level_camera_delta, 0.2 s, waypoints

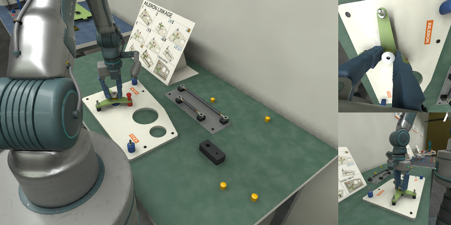R -214 634 889, 0 100 0, 98 0 20, 29. Base. Camera 684, 0 64 77, 100 1 0

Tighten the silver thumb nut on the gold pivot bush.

R499500500500500500471 B500500500
